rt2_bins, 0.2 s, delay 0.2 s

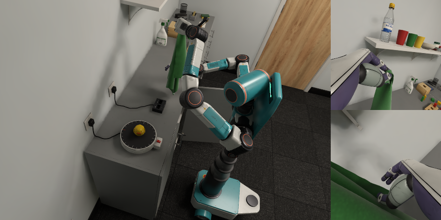R 567 -335 1089, 61 78 -10, 79 -62 0, 30, tips 15 25 122, 24 70 123, 6 70 123, -9 31 78, -19 33 70. L 499 -278 1475, 7 -85 -52, -95 10 -29, 0, tips 18 -51 121, 22 -61 122, 5 -42 121, -12 -48 119, -28 -50 106. Camera 303 941 2086, 13 -66 -74, -95 -28 9

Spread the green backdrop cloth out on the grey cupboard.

0 128 128 128 128 128 128 172 128 128 128 128 128 128 128 128 128 128 128 128 128 128 128 128 128 128 128 128 128 255 128 128 128 128 128 128 128 128 128 128 128 128 128 128 128
